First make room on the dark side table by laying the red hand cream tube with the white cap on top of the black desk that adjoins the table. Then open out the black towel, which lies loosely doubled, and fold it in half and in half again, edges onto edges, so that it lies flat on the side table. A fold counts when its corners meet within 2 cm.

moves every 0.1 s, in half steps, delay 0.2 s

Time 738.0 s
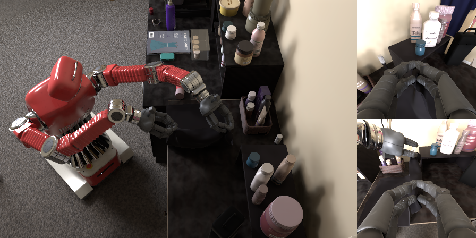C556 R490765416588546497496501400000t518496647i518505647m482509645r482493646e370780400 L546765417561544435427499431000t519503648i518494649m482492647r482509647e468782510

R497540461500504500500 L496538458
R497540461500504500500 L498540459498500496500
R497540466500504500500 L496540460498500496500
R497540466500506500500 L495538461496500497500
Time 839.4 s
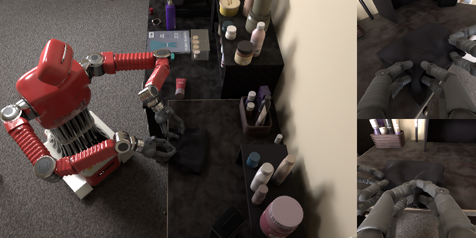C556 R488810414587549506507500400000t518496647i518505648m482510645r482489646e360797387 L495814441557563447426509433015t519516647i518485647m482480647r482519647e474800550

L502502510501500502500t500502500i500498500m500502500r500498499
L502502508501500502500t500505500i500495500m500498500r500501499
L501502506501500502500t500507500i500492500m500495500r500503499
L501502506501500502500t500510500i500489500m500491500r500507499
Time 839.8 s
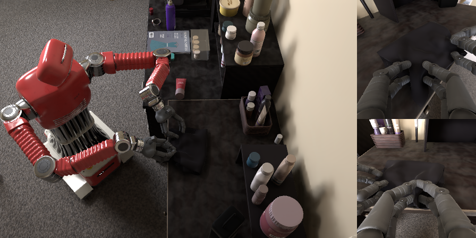C556 R488810414587549506507500400000t518496647i518505648m482510645r482489646e360797387 L496814442556563446426508433023t519520647i518481647m482479647r482523646e474800551

Lt500511500i500488500m500489500r500511499
Lt500511500i500488500m500488500r500514500
Lt500509500i500490500m500490500r500514500
Lr500513501
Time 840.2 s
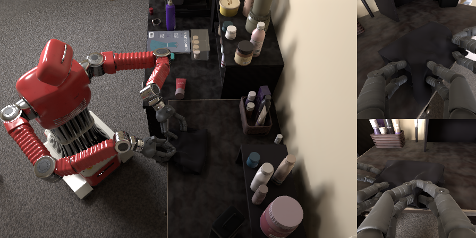C556 R488810414587549506507500400000t518496647i518505648m482510645r482490646e360797387 L496815443555563446426507433045t519531647i518470647m482470647r482531645e474800552

Lr500511501
Lr500509501
Lr500508501
hold
R496498500 L496502497r500506502
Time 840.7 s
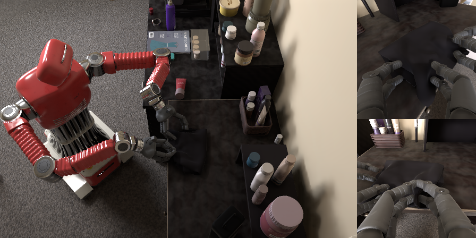C556 R488810414587549506507500400000t518496647i518505648m482510645r482490646e360797387 L496814443555564446426507433060t519538647i518462647m482462647r482541645e474800552

R491498495 L492502493r500505502
R489498490 L486502489r500504502e501494488
R486498489 L485502487r500503501
R487498491 L486496489504502498500
R491500491 L490482494506504495500r500503500
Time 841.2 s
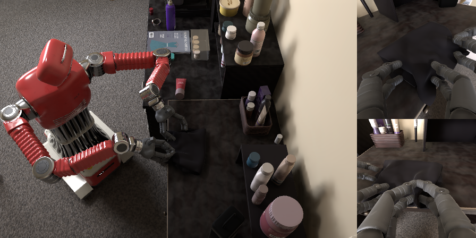C556 R486810412587549506507500400000t518496647i518505648m482510645r482490646e358797386 L495814442555564446426507433060t519538647i518462647m482462647r482541647e474800551

R491498491 L494470496509506491500
R488496493 L495460498508508489500
R488496493 L495458498508508489500r500497500
R489498490 L496458497509508491500r500496500
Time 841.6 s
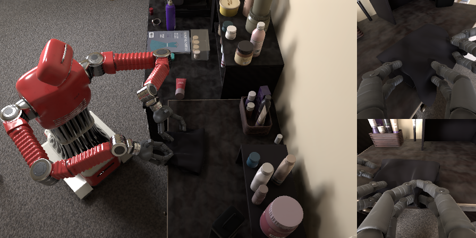C556 R484810410587549506507500400000t518496647i518505648m482510645r482490646e356798384 L493811440556564447425512435060t519538647i518462647m482462647r482543647e474797548

R489498490 L492466497511508490500i500501500r500498500
R488500493 L482480500514512487500t500499500m500501500
R488500493 L476490505516514483500t500495499i500507499m500507499r500494499
R489498490 L474494506517514481500t500499500i500501500m500501500r500499500
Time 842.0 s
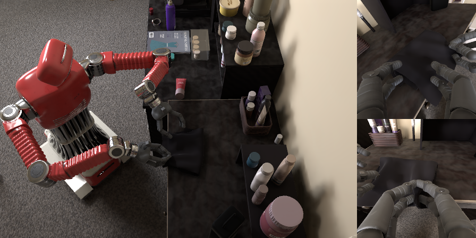C556 R482810408587549506507500400000t518496647i518505648m482510645r482490646e353798382 L492803439557564448422522441060t519538647i518462647m482462647r482540647e474793545

R489496490 L473492504516514482500t500499500i500501500m500501500r500499500
R489498492 L471494505516516483500t500502500i500498500m500498500r500499500
R489498492 L474494506518516482500t500501500i500499500
R489500490 L474494506518514482500
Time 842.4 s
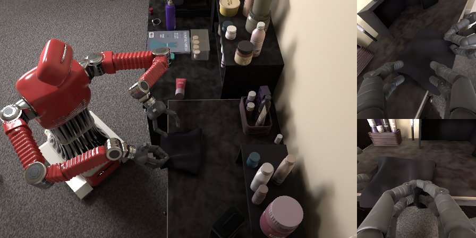C556 R479811406587549506507500400000t518496647i518505648m482510645r482490646e351798380 L487802440560562450421540454055t519536647i518464646m482465647r482538647e474791544

R489498492 L474494506518514482500t500499500i500501500m500501500
R495498498 L476494505518514482500t500495499i500507499m500507499r500494499
L476494505516514483500t500499500i500501500m500501500r500499500
L474494506516514483500t500498500i500503500m500503500r500496500
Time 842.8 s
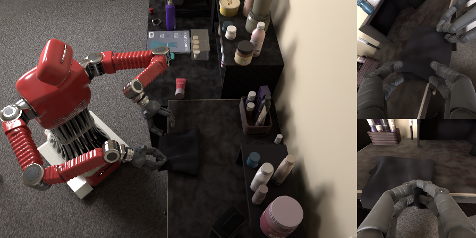C556 R477811404587549506507500400000t518496647i518505648m482510645r482490646e349799379 L482801441563561451422555470057t519537646i518464646m482464646r482537647e474788543

R498496501 L474494506518516482500t500501501i500498501m500498501r500501501
L474492506518516482500
L476496505516514483500r500501500
L480506505514510487500e498488496
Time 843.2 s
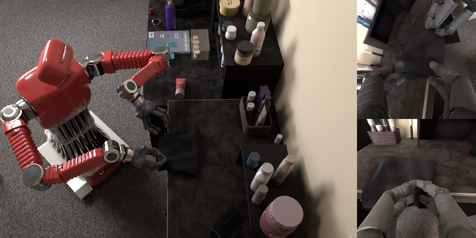C556 R477811404587549506507500400000t518496647i518505648m482510645r482490646e349799379 L477801442565559452428568487051t519534646i518467646m482467646r482534647e473786541

L483514506513510490500
L483516506513510490500
L483518506512510488500
L482518504510510489500
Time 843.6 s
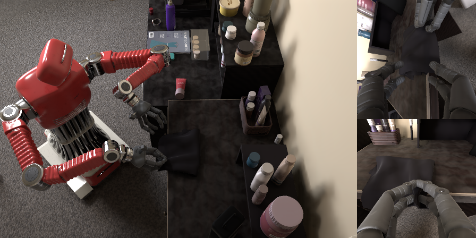C556 R477811404587549506507500400000t518496647i518505648m482510645r482490646e349799379 L472802443567557452436577501053t519535647i518466647m482466647r482534647e473784541

L483516506510510489500
L484516508512510488500
L483516506513508490500
L483516506513508490500
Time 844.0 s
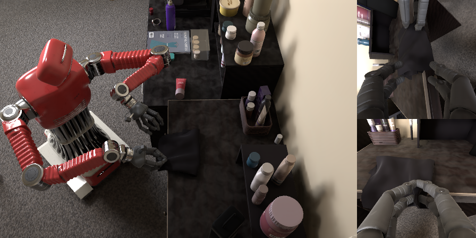C556 R477811404587549506507500400000t518496647i518505648m482510645r482490646e349799379 L469806444568555452444582513053t519535647i518466647m482466647r482534647e473784540

L485516505512510488500
L483516506510510489500
L486512504509508491500
L492504502
